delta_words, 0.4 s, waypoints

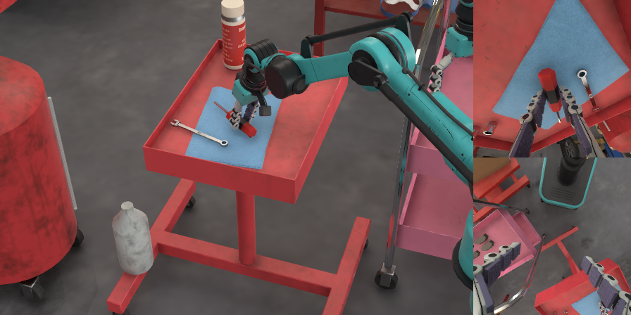R 463 1067 1432, 0 100 0, -91 0 -42, 116. L -29 1261 1590, -20 94 27, -80 0 -60, 29. Camera 1304, -2 66 75, 100 3 0

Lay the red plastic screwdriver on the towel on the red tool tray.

R right 0 tipaway 0 L down 10 near 1 close 11
